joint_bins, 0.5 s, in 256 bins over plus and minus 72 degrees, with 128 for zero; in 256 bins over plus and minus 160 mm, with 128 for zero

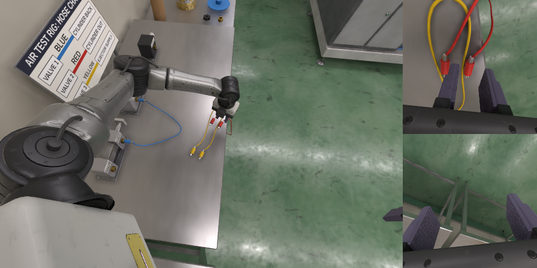R joints 75 37 -74 88 78 -97 48, 587 -217 285, 0 0 -100, 0 -100 0, 94. L joints 46 52 -68 86 -114 75 60, 504 370 57, -2 -1 -100, 47 -88 -1, 31. Torso joints 490. Base. Head 58 64. Camera 193 53 768, 23 37 -90, 85 -53 0

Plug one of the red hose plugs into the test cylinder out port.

128 128 128 128 128 128 128 255 124 124 127 121 124 121 126 50 128 128 128 128 128 128
